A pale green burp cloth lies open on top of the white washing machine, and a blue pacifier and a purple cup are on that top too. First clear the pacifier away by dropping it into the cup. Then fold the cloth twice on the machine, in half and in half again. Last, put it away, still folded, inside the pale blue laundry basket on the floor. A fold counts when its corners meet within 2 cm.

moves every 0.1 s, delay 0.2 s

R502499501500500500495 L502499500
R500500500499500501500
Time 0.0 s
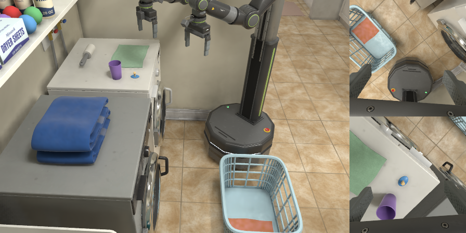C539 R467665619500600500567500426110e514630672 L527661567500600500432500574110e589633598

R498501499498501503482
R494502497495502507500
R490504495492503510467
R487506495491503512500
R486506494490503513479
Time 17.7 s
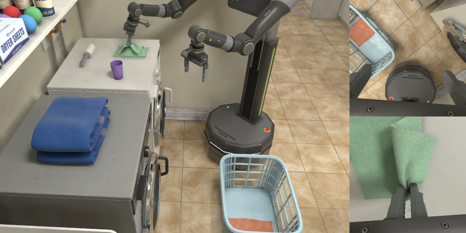C539 R431707675475597500498499400008e504668719 L528696567500600500432500574110e589668598

R503521514
R503518509
R502513506500500500522
R501506503
hold
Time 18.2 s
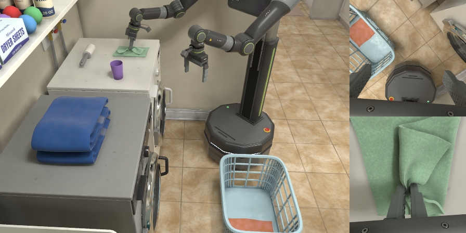C539 R432719683475597500498500400008e507670723 L528696567500600500432500574110e589668598

hold
R502499500
hold
R502498500
R501493500
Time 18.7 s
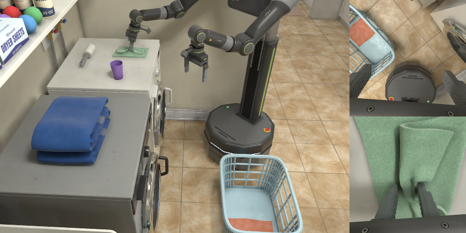C539 R432720683476597500498500400030e507670723 L528696567500600500432500574110e589668598

R502486499500500500503
R504477495500500499500
R506473490500501497494
R511479480500503493500
R515489472500503491487
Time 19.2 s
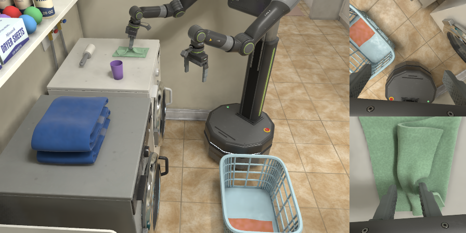C539 R433712681478597500497500400033e505668723 L528696567500600500432500574110e589668598

R514495475500502492500
R509497484500502495500
R505498493
hold
hold
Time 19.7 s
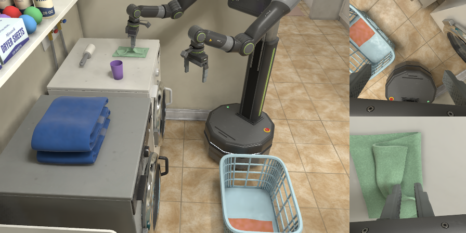C539 R438709670489599501493500400020e503667713 L528696567500600500432500574110e589668598

hold
hold
hold
hold
hold
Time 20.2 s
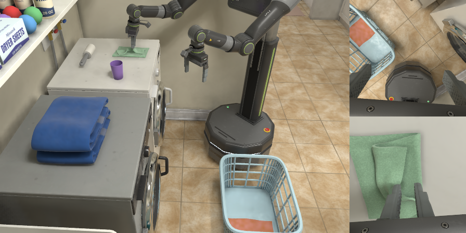C539 R438709671489599501493500400020e503667713 L528696567500600500432500574110e589668598

R502499500
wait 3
R501500499500503500500
R501501499501506501496
R502502499503510502500
R502503498504514502492
R501504498504516502500
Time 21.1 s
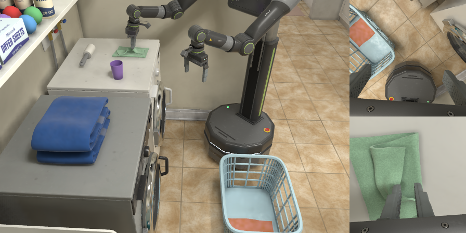C539 R438710670488599503487501401020e504668711 L528696567500600500432500574110e589668598

R502505498504516502497
R502507498504516503500
R502509498504516503500
R502514499504513502500
R502518499503509501500
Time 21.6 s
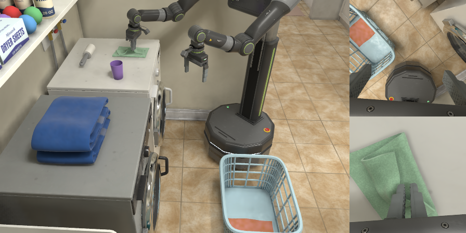C539 R438714669487598514458507410007e505669704 L528696567500600500432500574110e589668598

R502517499501505501500
R501513500500502501516
R502507502499500501500
R503502502498499501534
R505503505498500501500
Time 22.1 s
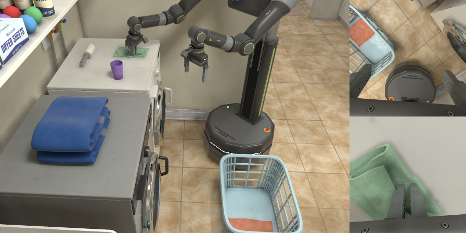C539 R438722669487597519447509416007e506669701 L528696567500600500432500574110e589668598

R506503507497500502540
R507502508497500502540
R507502508498500501540
R507502509499500500529
R507502509499500500532
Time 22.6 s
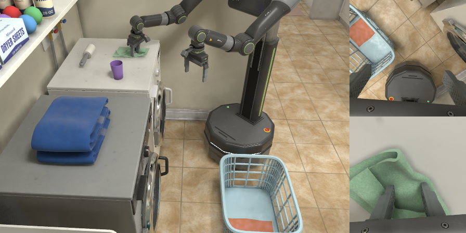C539 R440722672483598514447503415054e509673708 L528696567500600500433500574110e589668598

R507502509
R508502509500500500522
R508502510
R508502509
R507502510
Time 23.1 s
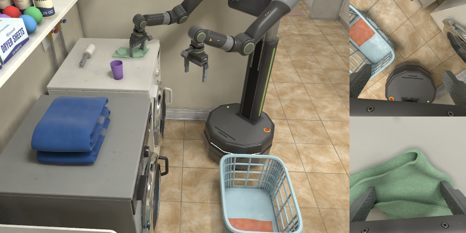C539 R443722676482598512447501415110e511675714 L528696567500600500432500574110e589668598

R507501510
R506495508
R504488505
R503483502
R502482501500499500495
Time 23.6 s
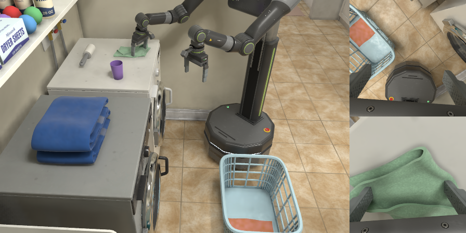C539 R445721680482598512447501416110e512676719 L528696567500600500432500574110e589668598

R501488499500497500500
R499495498500494500483
R495497496499490500500
R493497495499486500484
R492496495500483500500
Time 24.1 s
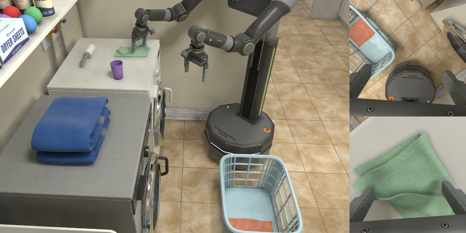C539 R445715679482598511452501412093e510674720 L528696567500600500432500574110e589668598

R493496494500483500487
R493496494500483501500
R492497494500483501486
R492496494500482500500
R493496493499482500487
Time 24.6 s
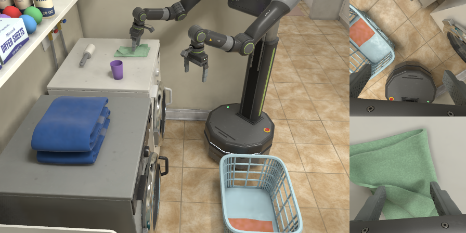C539 R440714676479598505482501402061e508672719 L528696567500600500432500574110e589668598

R493497494499483500500
R493496494500483500486
R493496494500483501500
R493496493499483501488
R493496494500483500500
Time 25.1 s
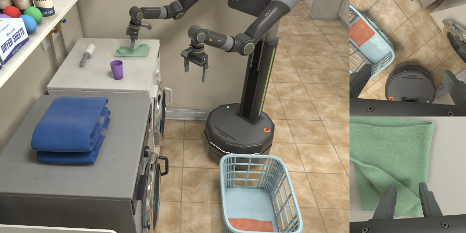C539 R435712673479598497516500401027e505669717 L528696567500600500432500574110e589668598

R494496495500484500495
R496497496500488500500
R498498497500493500500
hold
hold
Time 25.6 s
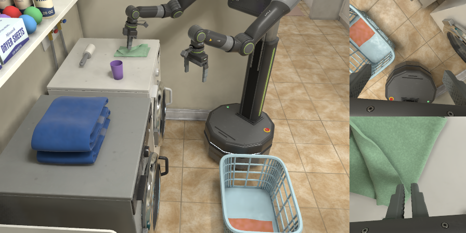C539 R431711670481598491542500409010e502666715 L528696567500600500432500574110e589668598

hold
hold
hold
R502499501
hold
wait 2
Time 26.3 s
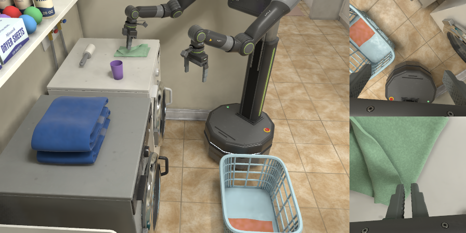C539 R431711670481598491543500410010e502666715 L528696567500600500432500574110e589668598

R503500500501498501500
R504502499502497502503
R506508498505495503503
R507513499506493503503
R506516499504495502503
R503517500502498501496
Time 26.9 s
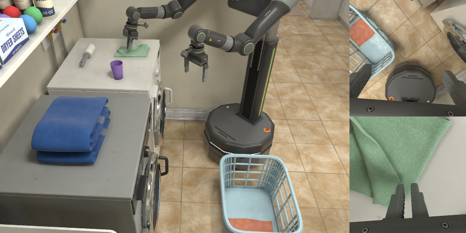C539 R432714669479598495549506413012e505669714 L528696567500600500432500574110e589668598

R502515501501500501500
R502511501500500501511
R501505501499500500500
R501502502499500499533
R499502504498500498500
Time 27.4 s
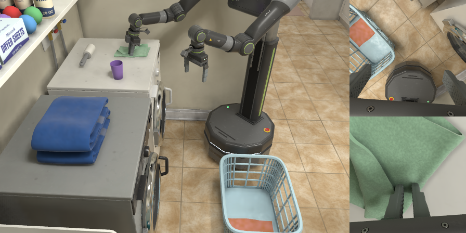C539 R433722669477597496551509415008e507671712 L528696567500600500432500574110e589668598

R498502506497500498540
R498502508497500498529
R497502509498501498532
R497503508499501499500
R498502508499500499521
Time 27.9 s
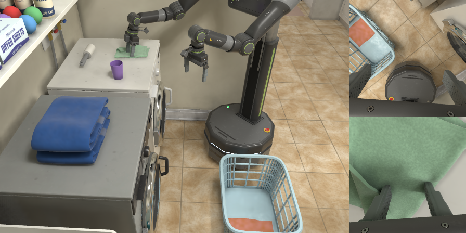C539 R431722672480598492552504414064e505669715 L528696567500600500433500574110e589668598

R497502510
R497502509500500500521
R496502510
R497502510500500500500
R497502511
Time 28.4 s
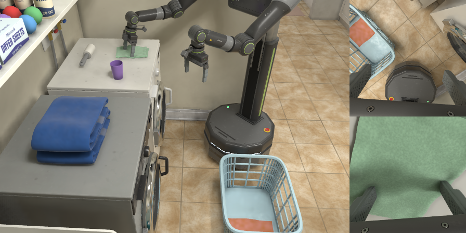C539 R428722676481598490551501414110e503667718 L528696567500600500432500574110e589668598

R496501510
R498495507
R500488504
R501482502500500500500
R501481502500500500497
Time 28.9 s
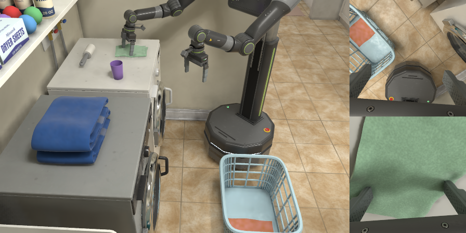C539 R426721680481598490551501414110e502665720 L527696567500600500432500574110e589668598

R503487501500498500500
R506493500500495500489
R510496502501490500500
R513496503501486500482
R515496504501484499500
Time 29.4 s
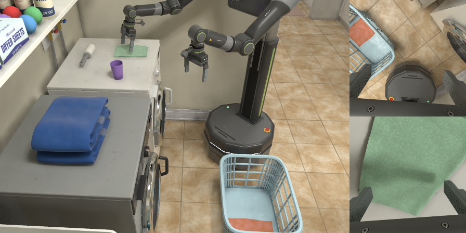C539 R427715681482598489556501417101e502664723 L528696567500600500432500574110e589668598

R515495504501484499492
R515495503501484499500
R515494503501483499491
R516495504501483499500
R515495503500484499491
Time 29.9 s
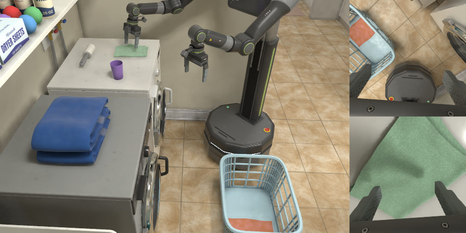C539 R435713683487598487578502438075e504665730 L528696567500600500432500574110e589668598

R515495503501484499500
R515494504501483499491
R516495504501483499500
R516495504501484499492
R515495503501485499500
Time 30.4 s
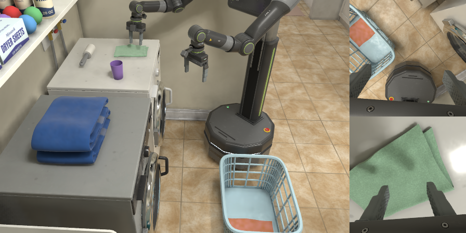C539 R442710685494599485594501466055e506665736 L528696567500600500432500574110e589668598

R513495503501485499497
R510496503500489499500
R507497502500493500500
hold
R502499500500499500500
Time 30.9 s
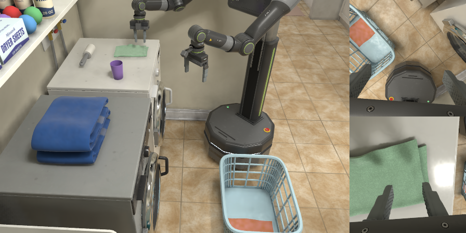C539 R448709687499599485600500491044e507665739 L528696567500600500432500574110e589668598

R502499500
hold
R502499500
R504503498500499500500
R507509495500496500500
R509517491500494500500
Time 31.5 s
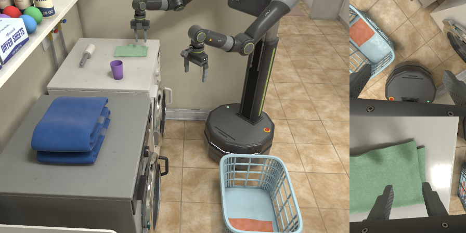C539 R449709687499599485600500493044e508666739 L528696567500600500432500574110e589668598

R510523489500493500500
R508522493500495500500
R505518498
R503513499
R502509500
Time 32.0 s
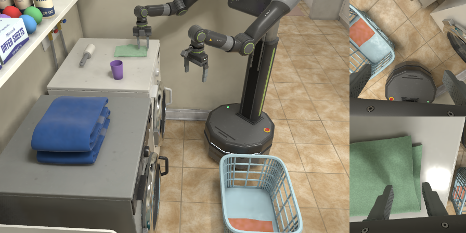C539 R453719683501599485600499503044e512672734 L528696567500600500432500574110e589668598

R501505500
hold
hold
hold
R502503500500500499490
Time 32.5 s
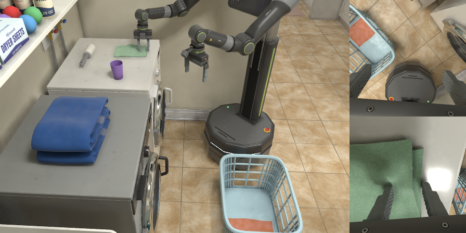C539 R453722683500599485600500503044e512672733 L528696567500600500432500574110e589668598

R503503500500500499490
R503503500500500499490
R504503500
R505502500500500499490
R505503500500500499490
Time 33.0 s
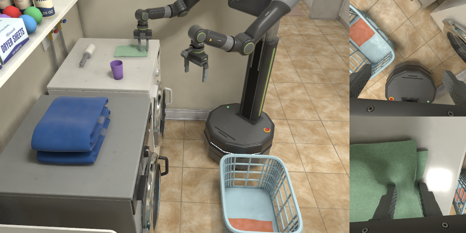C539 R453722682500599486600501503034e512673734 L528696567500600500432500574110e589668598

R505503500500500499490
hold
R505503501
R505503501500501498490
R505503501500501498490
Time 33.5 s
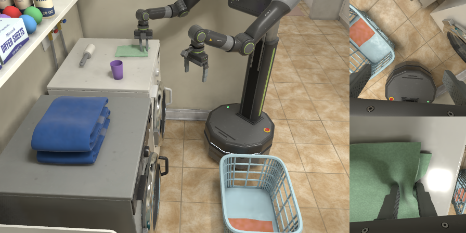C539 R454722682499599485600501504024e513673734 L528696567500600500432500574110e589668598

R504501500500500499492
R501495501500500499493
R498488501500500499495
R495483500500500499495
R495482499500500500495
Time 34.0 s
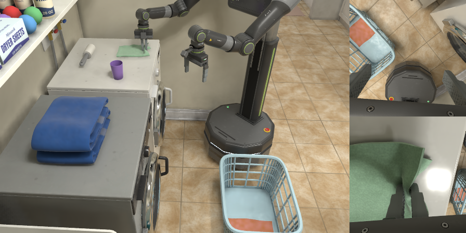C539 R453720683500599485600500503009e512672735 L528696567500600500432500574110e589668598

R498488499
R501495500
hold
hold
hold
hold
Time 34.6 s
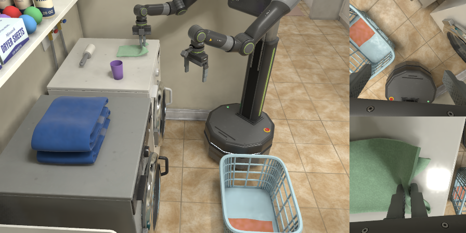C539 R452716682501599485600500503008e510670735 L528696567500600500432500574110e589668598

R496492500
R489485500
R478479500497500500500
R469478499492500500500
R463488499489500500500
R462503500488500500500
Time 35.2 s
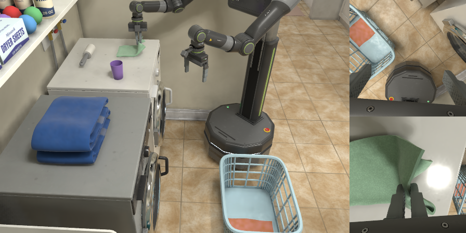C539 R442708682501598480600500503008e503663733 L528696567500600500432500574110e589668598

R467514500492501501500
R474520499
R484520499
R492515499500500501524
R498507500
